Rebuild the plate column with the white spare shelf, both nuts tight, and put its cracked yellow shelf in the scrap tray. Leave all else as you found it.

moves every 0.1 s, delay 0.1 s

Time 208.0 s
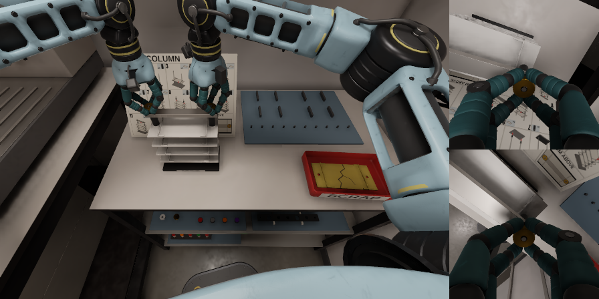C552 R492580348500600500578500563000t519492631i519509632m481508631r481490631e562536318 L451580348499600500404499473000t519508630i519493631m481492631r481506631e414527280

R500499498500574500500t500515493i500480489m500482490r500520490 L500499499500574500500t500490496i500516492m500517491r500483491
R500499499500575500500e499492498 L500499499500575500500i500516492
R501499499501575500500 L500499499500576500500
R500499499501575500500r500518490 L500499499500576500500m500517491
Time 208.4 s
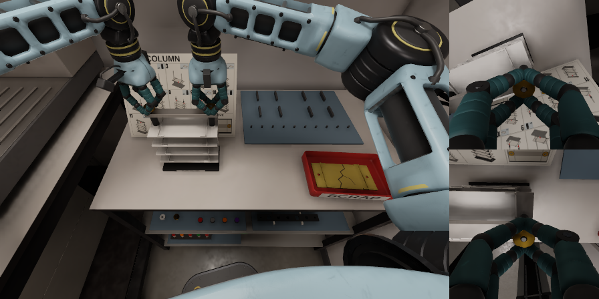C552 R492580347500600500600500493000t520498630i519504630m481506630r481495630e562535318 L451580348500600500411500546000t519505629i519494630m481494630r481505630e413529281

R500499499500576500500m500483491 L500499499500576500500i500517491
R500499499500576500500i500482490 L500499499500575500500
R501499499500575500500 L500499499500575500500
R501499499500575500500 L500499499500575500500
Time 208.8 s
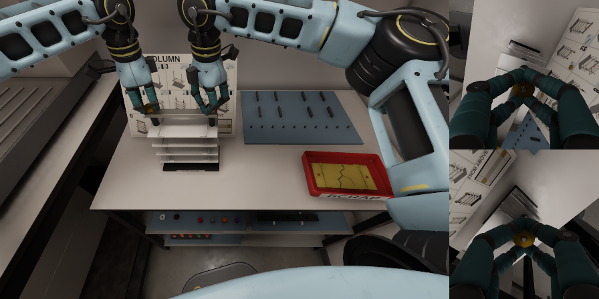C552 R492581348500600500562500422000t520498630i519504631m481506630r481495630e562533318 L451581348500600500474500597000t519505629i519494630m481494630r481505630e413531281

R501499499500575500500 L500499499500575500500
R501499499500575500500 L500499499500575500500
R501499499500575500500e497491497 L500499499500575500500e501502501
R501499499500575500500 L500499499500575500500
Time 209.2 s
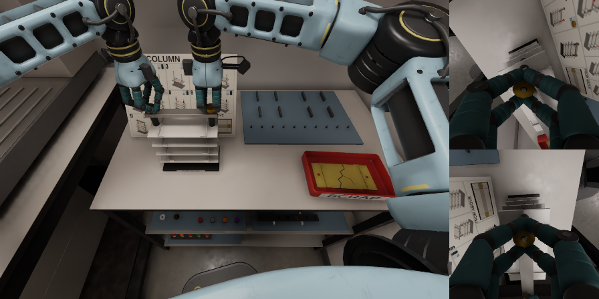C552 R492581348500600500486500401000t520498629i519504631m481506630r481495630e562531317 L451581348500600500553500585000t519505629i519494630m481494630r481505630e412533282

R501499499500576500500 L500499499500575500500
R501499499500576500500t499509495i500482490 L500499499500575499500
R501499499500575500500t499504497i500488493m500489494r500512494 L500499499500576499500t499496498i500511495m500511495r500489494
R501499499500571500500t499494500i500500498m500500498r500500498 L500499499500572499500t499503500i500500499m500500499r500500498
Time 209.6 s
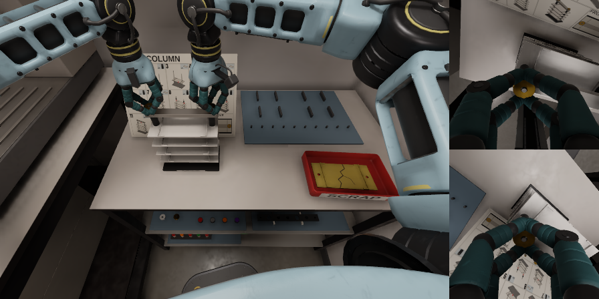C552 R492581348500600500418500443000t520498629i519505631m481506630r481495630e562528316 L451581348500600500598500520000t519505629i519494630m481494630r481505630e413534282

R501499499500552500500t499488502i500509500m500507501r500491501 L500498499501553500500t499509502i500492501m500492501r500508501
R501498499500531500500t499488502i500512501m500507501r500490501 Li500491501m500492501r500509501
Rt499489502i500512501m500507501r500489501 L501499499500512500500t500508502i500491501m500492501r500509501
Rt499495501i500509501m500505501r500492501 Li500495501
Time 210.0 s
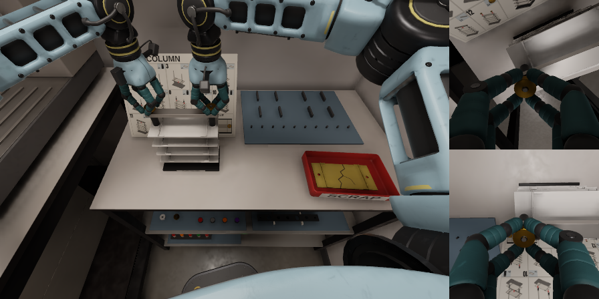C552 R492580348500600500400500503005t519489631i519510630m481511630r481490631e562526315 L451580348500600500590500457007t519512631i519489630m481489631r481511631e412535282

Rt500499500i500503500m500502500r500498500 Lt500501500i500499500m500498500r500502500
Rt500501500i500499500 Lr500499500
Rr500502500
R500500498500487500500t500501500 L500499498500488500500
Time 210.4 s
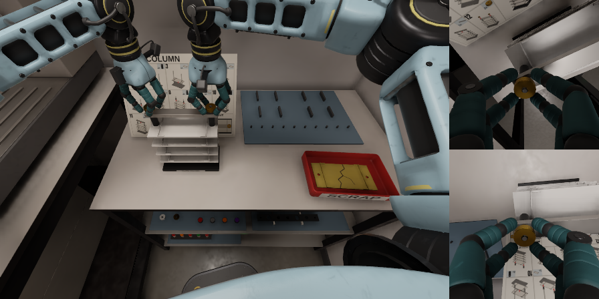C552 R492580348500600500400500507016t519484631i519517631m481515631r481484631e562526315 L451580348500600500589500454014t519515631i519485631m481485631r481516631e412535282

R501500498500466500500 L500499498500466500500
R501500498500445500500 L500499498500445500500
R501499499500432500500 L500499499500432500500
R500499499500427500500 L501499499500427500500
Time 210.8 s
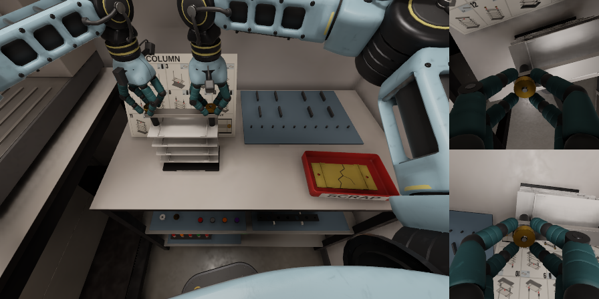C552 R492580348500600500401500488013t519485631i519515631m481515631r481485631e562527316 L451580348500600499596499471014t518515631i519485631m481485631r481515631e412535282

R500500499500425500500 L501499499500425501500e503494499
R500500499500425500500 L501499498500425501500
R501500498500425500500 L500499498500425501500
R500499498500425500500 L500500498500425500500
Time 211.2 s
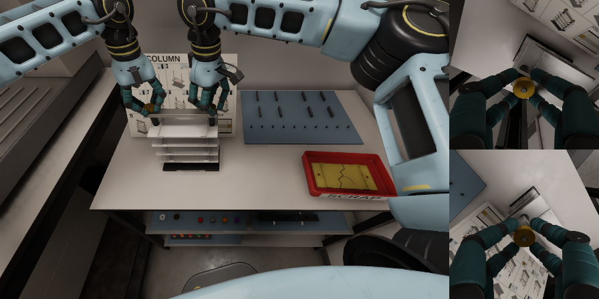C552 R492580348500600500438500421013t519485631i519515631m481515631r481485631e562530317 L451580348501600500588500548014t518515631i519485631m481485631r481514631e412533282

R500499498500425500500e497505502 L500500499501425500500
R500499499500425500500 L500500499500425500500
R500499499500425500500 L500499499500425500500
R501500499500425500500 L500499498500425500500
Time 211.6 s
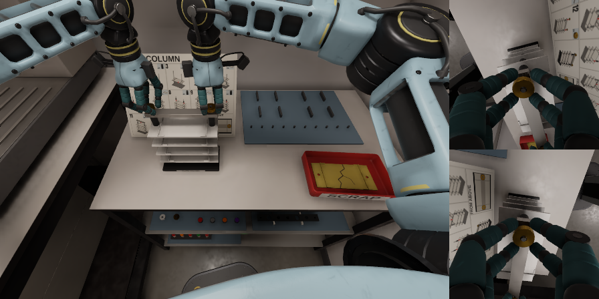C552 R492580347500600499525499403013t519485631i519515631m481515631r481485631e562532317 L451580348500600500515500599014t518515631i519485631m481485631r481514631e412532281

R501500499500425500500 L500499498500425500500
R501500498500425500500 L501499498500425500500e505492500
R500499498500425501500 L500499499500425500500
R500500498500425501500t500505500i500496500m500496500r500505500 L500499499500425500500t500495500i500505500m500505500r500495500
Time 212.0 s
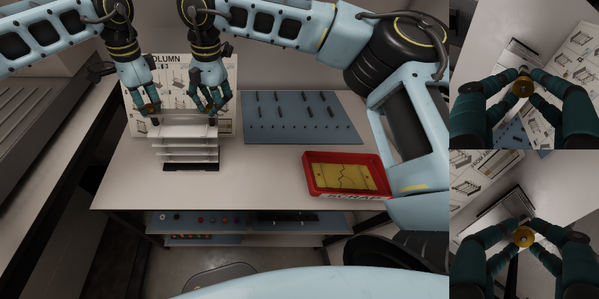C552 R492580348501600500588499453013t519485631i519515631m481515631r481485631e562534318 L451580348500600500438500579014t518515631i519485631m481485631r481514631e412530281

R500500499500425501500e500504501 L500499499500425500500
R501500499501425500500t500505500i500496500m500496500r500505500 L501500499500425500500t500495500r500495500
R501499499500424500500t500505500i500496500m500496500r500505500 L501500499500425500500t500494500i500505500m500505500r500495500
R501500499500449500500t500505500i500496500m500496500r500505500 L500500499500449500500t500499500i500499500m500505500r500495500
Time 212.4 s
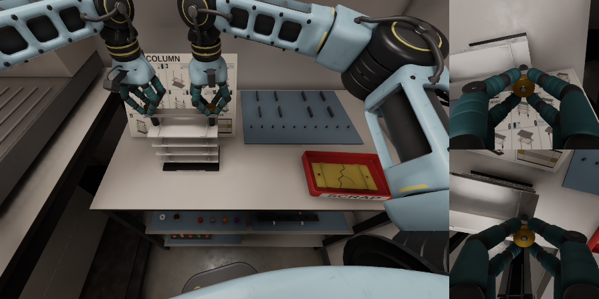C552 R492580348500600500595500532005t519490631i519511631m481511631r481490631e562535318 L451580348500600500400500509006t519511631i519489631m481489631r481510631e413528280

R500500499500493500500t500505500i500501500m500496500r500501500 L500500499500492500500i500499500r500495500
R501500499500535500500t500501499i500499499m500499499r500502499 L500500499500534500500t500496498i500504498m500504498r500496498
R501500499500561500500t499505497i500492496m500493496r500509495 L501500499500561500500t500491496i500512495m500510495r500490495
R501500499500571500500t499509495i500485494m500486493r500515493 L501500498500572500500t500487494i500519491m500516491r500484490
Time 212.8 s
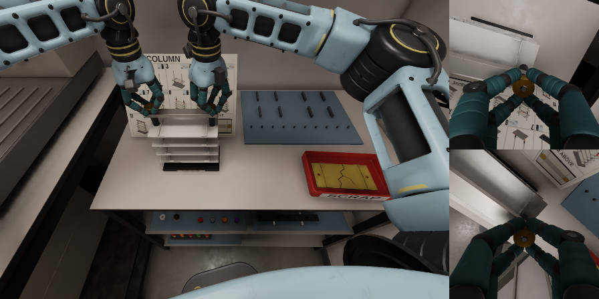C552 R492581348500600500582500557000t519494632i519510631m481509631r481492631e562536318 L451581348500600500402500480004t519509631i519489631m481492631r481506632e414527280

R500499499500574500500t499513494i500481491m500481491r500519490 L500499499500575500500t500488494i500520491m500517491r500482490
R500499498501575500500e499493498 L500499499500575500500i500518491
R501499499501575500500m500486493 L500499499500575500500
R501499499501576500500 L501499499500575500500
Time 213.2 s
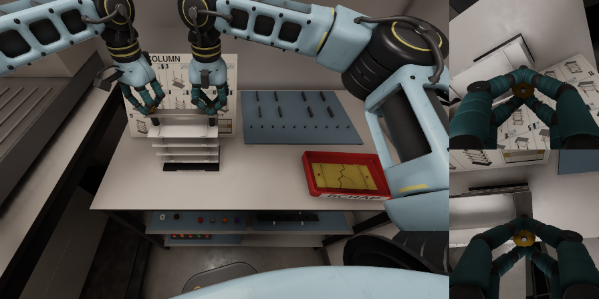C552 R492581348500600500598500483000t519495630i519507630m481504629r481498629e562535318 L451581348500600500417500556000t519502628i519495629m481494630r481505630e413530281

R501499499500576500500 L501499498500575500500
R501499499500576500500 L501499498500575500500
R501499499500575500500 L500499498500575500500
R501499499500575500500 L500499499501575500500e501503502
